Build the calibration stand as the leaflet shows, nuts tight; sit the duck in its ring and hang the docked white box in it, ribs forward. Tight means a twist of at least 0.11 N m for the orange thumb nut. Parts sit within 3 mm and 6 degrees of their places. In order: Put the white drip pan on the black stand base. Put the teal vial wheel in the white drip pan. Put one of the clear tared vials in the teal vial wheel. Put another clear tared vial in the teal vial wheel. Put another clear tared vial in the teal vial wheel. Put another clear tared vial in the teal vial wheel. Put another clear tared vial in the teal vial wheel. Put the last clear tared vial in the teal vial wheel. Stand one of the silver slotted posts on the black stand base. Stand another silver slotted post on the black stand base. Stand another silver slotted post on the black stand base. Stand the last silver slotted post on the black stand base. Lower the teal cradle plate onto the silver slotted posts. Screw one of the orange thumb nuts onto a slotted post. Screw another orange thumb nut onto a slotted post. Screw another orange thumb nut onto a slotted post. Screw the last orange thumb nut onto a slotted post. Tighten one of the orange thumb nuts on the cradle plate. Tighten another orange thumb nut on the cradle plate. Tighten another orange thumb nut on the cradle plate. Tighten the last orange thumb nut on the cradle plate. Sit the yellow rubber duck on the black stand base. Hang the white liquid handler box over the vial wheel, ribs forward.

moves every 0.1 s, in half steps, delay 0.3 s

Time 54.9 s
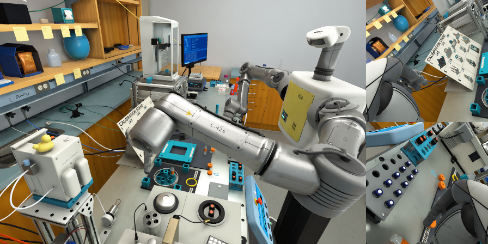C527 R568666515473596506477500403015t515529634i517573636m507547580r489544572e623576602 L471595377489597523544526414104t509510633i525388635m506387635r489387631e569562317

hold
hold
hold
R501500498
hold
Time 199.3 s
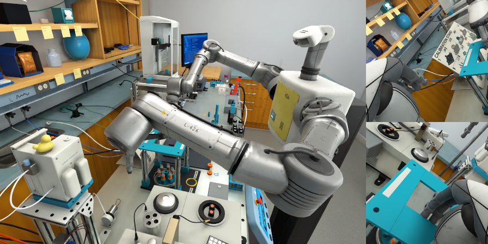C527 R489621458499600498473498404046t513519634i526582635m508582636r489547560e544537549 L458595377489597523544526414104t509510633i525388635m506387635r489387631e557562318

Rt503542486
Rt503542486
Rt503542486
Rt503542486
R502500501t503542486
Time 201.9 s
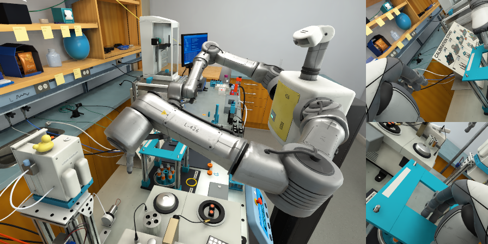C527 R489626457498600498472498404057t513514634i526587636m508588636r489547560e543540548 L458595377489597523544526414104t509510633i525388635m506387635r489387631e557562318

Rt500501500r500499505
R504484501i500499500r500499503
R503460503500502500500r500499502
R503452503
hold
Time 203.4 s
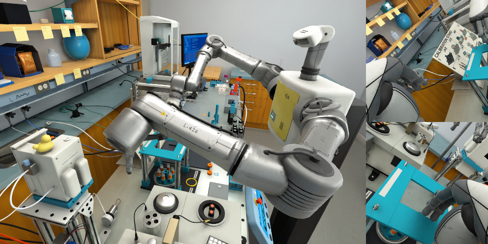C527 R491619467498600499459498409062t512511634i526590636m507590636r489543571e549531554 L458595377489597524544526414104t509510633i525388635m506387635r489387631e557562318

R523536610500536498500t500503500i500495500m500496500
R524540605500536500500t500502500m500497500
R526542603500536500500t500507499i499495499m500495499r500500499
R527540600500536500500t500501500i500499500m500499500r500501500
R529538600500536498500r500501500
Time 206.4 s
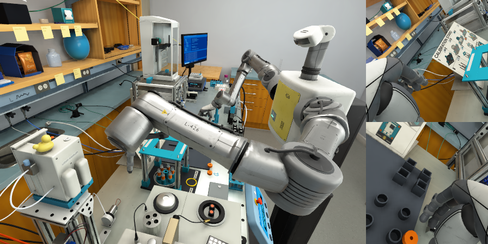C527 R546664573500600500405500531035t514525634i526576636m507576635r489543572e623555604 L459595377489597523544526414104t509510633i525388635m506387635r489387631e556562318

hold
Re513520503
Re517524504
Re519528503
Re517526502
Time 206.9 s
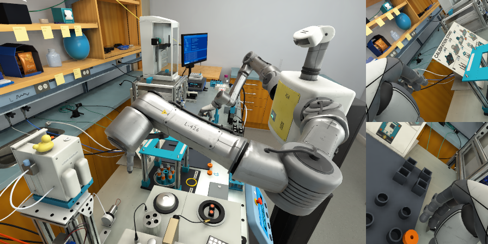C527 R546664573501600500405501531035t514525634i526576636m507576635r489543572e626558604 L459595377489597523544526414104t509510633i525388635m506387635r489387631e556562318

Re519526503
Re523534502
hold
hold
hold
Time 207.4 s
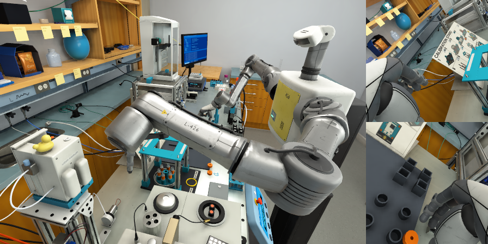C527 R546664573501600500405501531035t514525634i526576636m507576635r489543572e631564605 L458595377489597523544526414104t509510633i525388635m506387635r489387631e556562318

hold
R500520498t500501500m500499500
R499540496
R501548498
R502540500
R501526498
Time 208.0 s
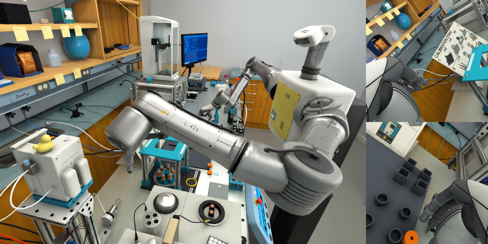C527 R546666573501600500405500531035t514525634i526576636m507576635r489543572e633568605 L458595377489597523544526414104t509510633i525388635m506387635r489387631e556562318

hold
hold
hold
hold
hold
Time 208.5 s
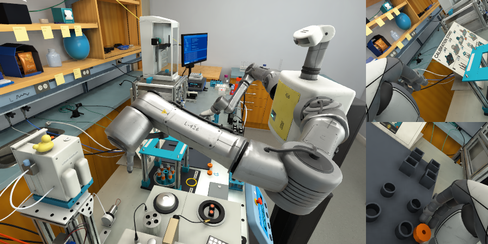C527 R546674573501600500405501531034t514526634i526576636m507575635r489543572e633578605 L458595377489597523544526414104t509510633i525388635m506387635r489387631e556562318

R502498500
hold
R500498498
hold
R502498500
Rt500501500i500497500m500499500
Rt501505500i500494500m500495500
Rt501508500i500494500m500492500
Ri500494500m500495500
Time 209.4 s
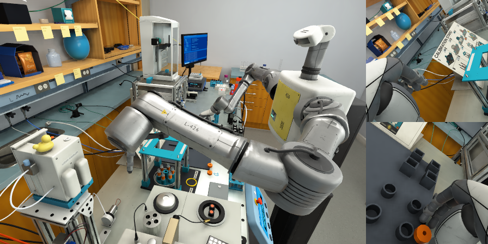C527 R545674572500600500405500531034t514526634i526576636m507575635r489543572e633578605 L458595377489597523544526414104t509510633i525388635m506387635r489387631e556562318

Ri500494500m500495500
Rt500503499i499497499m500498499r500500499
Rt501513496i499494497m500494497r500500497
Rt502522493i498491497m500492496r500500497
R501494498t502522492i498489496m500491496r500500497
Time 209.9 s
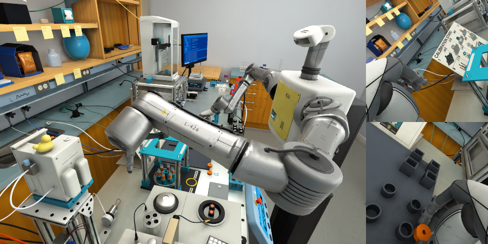C527 R545674572500600500405500531022t515531635i526569636m507569636r489543572e633578605 L459595377489597523544526414104t509510633i525388635m506387635r489387631e556562318

R494474491500494502500t502521493i498488497m500490497r500500497
R479450483500488502500t502520493i498487496m499490496r500500497
R457438468500476500500t501520493r500500497
R434436453500466500500t502521493r500501497
R424436443500462500500t501521493r500501497
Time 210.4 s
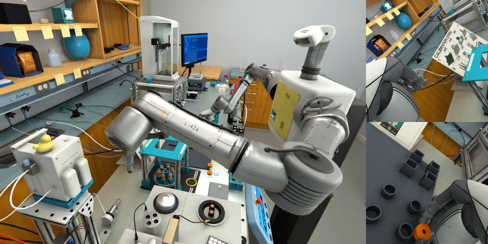C527 R545672572500600500404500529019t516534633i525569635m507568635r489544567e633577605 L459595377489597523544526414104t509510633i525388635m506387635r489387631e556562318

R421436439500462500500t501521493r500501497
R423438439500462500500t501521493
R420438438498462500500t501521493r500501498
R422440435498460500500t501521493
R421440433500460502500t501521493r500502499
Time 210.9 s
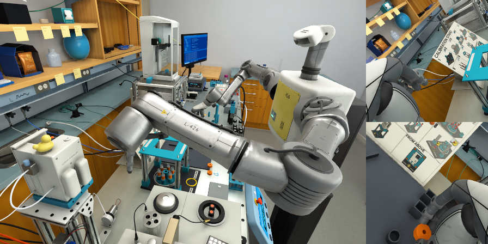C527 R528657560500600501400500502018t516533634i525569636m506567635r489545562e622573605 L458595377489597523544526414104t509510633i525388635m506387635r489387631e556562318

R425440430500462502500t501521493m500491497
R430442425498462500500t501521493
R434444420498460500500t501521493
R438448417500460502500t501520493
R443452411500462502500t500520493
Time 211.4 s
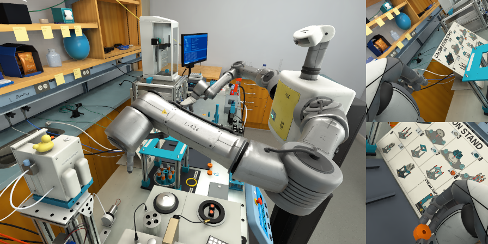C527 R508642543500600500405500468018t516534634i525569636m506567635r489547560e603574602 L458595377489597523544526414104t509510633i525388635m506387635r489387631e556562318

R446456408500462500500t500520493
R451460405500462500500t500520493
R454462400498462500500t500520493
R460464397499462502500t500520493
R462466396500462502500t500520493
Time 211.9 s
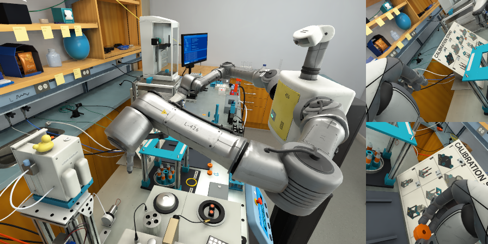C527 R491630521500600500422501437018t516533634i525569636m506567635r489547560e580574592 L458595377489597523544526414104t509510633i525388635m506387635r489387631e557562318

R465466393500460502500t500520493
R465468393500460500500t500520493e416490412
R466468391498462500500t500520493
R466468391498462500500t499520493i499487496
R466468391498462500500t499520493
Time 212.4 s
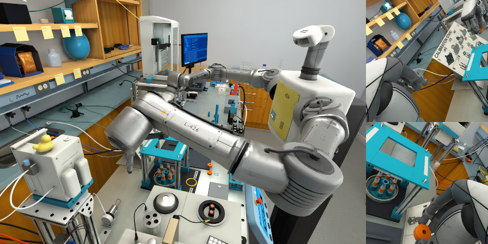C527 R480621494500600500449500414018t516534634i525569636m506567635r489547560e558574575 L458595377489597523544526414104t509510633i525388635m506387635r489387631e557562318

R468470390500464502500t499520493
R472472389500476502500t499520493i498488496m500491496
R474476389500488502500t499520493e456486381
R475482393t499520493e465482385
R476486395t499520493e473482385
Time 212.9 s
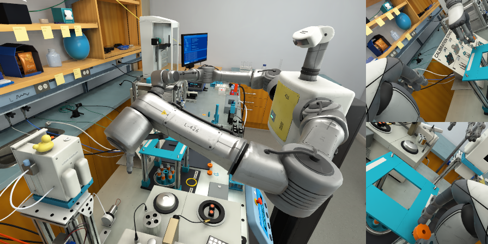C527 R470614466501600500481500402018t516533634i526569636m506567635r489547560e539572549 L458595377489597523544526414104t509510633i525388635m506387635r489387631e557562318

R474498395t499520493
R474510403t499520493
R481532433t499520493
R492542467t499520493
R499530494t499520493
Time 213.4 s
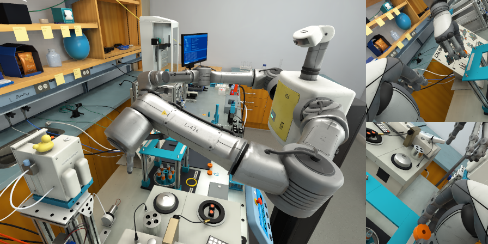C527 R463610437501600500487500401018t516533634i526568635m506567635r489547560e531567519 L459595377489597523544526414104t509510633i525388635m506387635r489387631e557562318

R503510505t499520493
Rt499520493
Rt499520493
Rt499520493
Rt499520493
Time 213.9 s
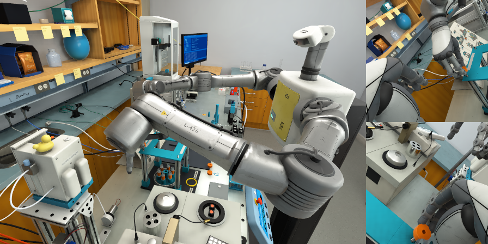C527 R460617427500600500486500401018t516533634i526568635m506567635r489547560e530571508 L458595377489597523544526414104t509510633i525388635m506387635r489387631e557561318

Rt499520493
R505498505t499520493
Rt499520493
Rt499520493
Rt499520493
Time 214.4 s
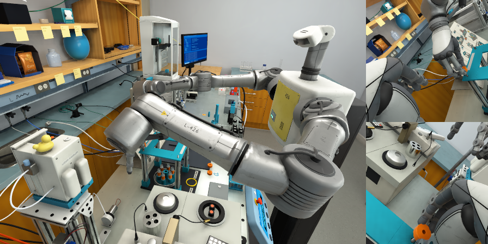C527 R460617427500600500486500401018t516533634i526568635m506567635r489547560e530571508 L458595377489597523544526414104t509510633i525388635m506387635r489387631e557562318

Rt499520493
R503500503498500500500t499520493
R503504505496500501500t499520493
R503508505496500501500t499520493
R503508505497500503500t499520493
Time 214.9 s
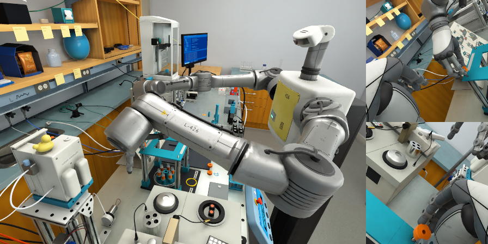C527 R460617427500600500486500401018t516533633i526568635m506567635r489547560e530571508 L458595377489597523544526414104t509510633i525388635m506387635r489387631e557562318

R503510503t499520493
R503510503t499520493
R504506501t499520493
Rt499520493i497488496
Rt499520493
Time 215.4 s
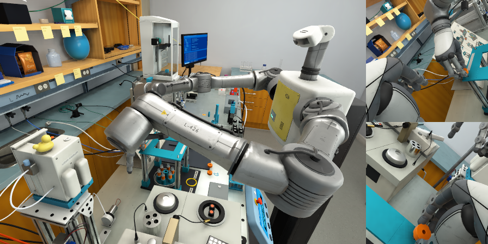C527 R460620428499600498486497401018t516533633i526568635m506567635r489547560e530573510 L458595377489597523544526414104t509510633i525388635m506387635r489387631e557562318

Rt499520493
Rt498520493
Rt498520493
R505498503t498520493
Rt498520493
R505498505t498520493
Rt498520493
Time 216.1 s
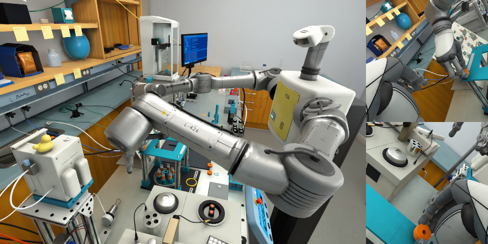C527 R460621428499600498486497401018t516533633i525569635m506567635r489547560e530574510 L458595377489597523544526414104t509510633i525388635m506387635r489387631e557562318

Rt498520493
Rt498520493
Rt498520493
R504500501t498520493
R504504501500504500500t498520493
R502504501500522500500t498520493
R503500503500544500500t497520493e499492529
R505498505500568500500t497520493
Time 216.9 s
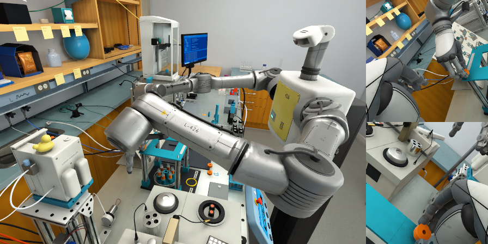C527 R460621428499600498486497401018t516533633i525569635m506567635r489547560e530574510 L458595377489597523544526414104t509510633i525388635m506387635r489387631e557562318

R507498504500584500500t497520493
R508498500499592502500t497520493
R508498498499594502500t497520493
R508498498499594502500t497520493
R506498499500594502500t497520493
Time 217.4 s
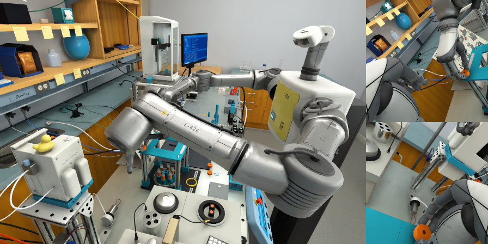C527 R460622428499600499444499417018t516533634i525568635m506567635r489547560e531572519 L458595377489597523544526414104t509510633i525388635m506387635r489387631e557562318

R506498499500594502500t497520493
R504498499502594500500t497520493
R503498497502596500500t497520493e503502390
R503498497502594500500t497520493i499488496
R503498497502594501500t497520493
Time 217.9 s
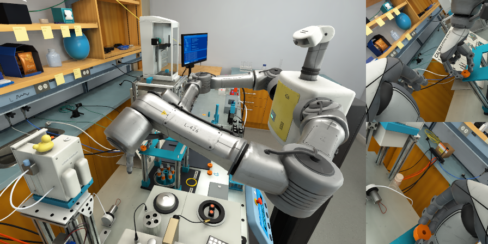C527 R461622428497600500401497485018t516533633i525568635m506567635r489547560e530574512 L458595377489597523544526414104t509510633i525388635m506387635r489387631e557562318

R504498499504592499500t496520493e530492358
R506498499504584499500t496520493e540476354
R506498500504570499500t496521493m500492497e551472357
R507496502502542500500t496521493
R507496504500516500500t496520493
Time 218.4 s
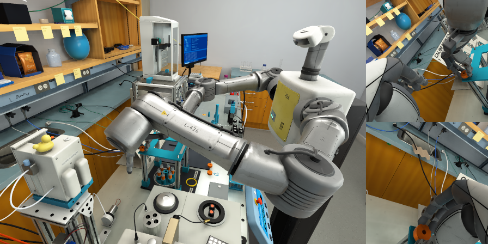C527 R460622427499600501422498563018t516533633i526568635m506566635r489547560e533574484 L458595377489597523544526414104t509510633i525388635m506387635r489387631e557562318

Rt496520493
Rt496520493
Rt496521493
Rt496521493
Rt497512497i499493498m500495498
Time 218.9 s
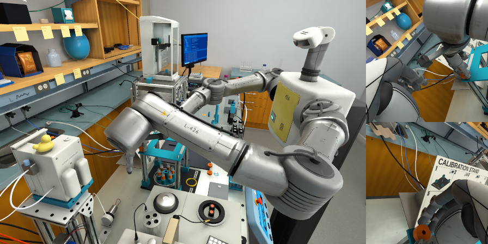C527 R460622427499600502447498585018t516533634i526568635m506566635r489547560e539570468 L458595377489597523544526414104t509510633i525388635m506387635r489387631e556562318

Rt500502500i500499500m500499500
Rt500499500i500501500m500501500
hold
Ri500501500m500501500
Rt500500499i500501500m500501500
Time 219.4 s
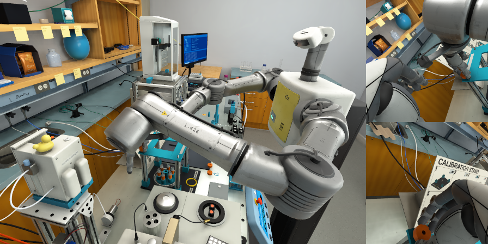C527 R460622427500600503447498585020t515532634i527568635m507567635r489547560e539570467 L458595377489597523544526414104t509510633i525388635m506387635r489387631e557562318

Rt499496500i500504500m500504500
Rt499491500i499507500m500510500r500498504
Ri499507500m500510500r500499505
Rt499496500m500506500r500499506
Rm500501500r500499506
hold
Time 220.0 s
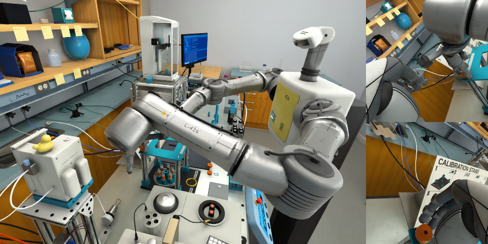C527 R460622427500600503447498585035t514525634i526575636m507576635r489546563e539570467 L458595377489597523544526414104t509510633i525388635m506387635r489387631e557562318

R507488504r500498504
R507462504500498500500r500499502e500468498 Le493502506
R514436505500490500500e492436525
R530420505500476500500e480418561
R554426501500466500500
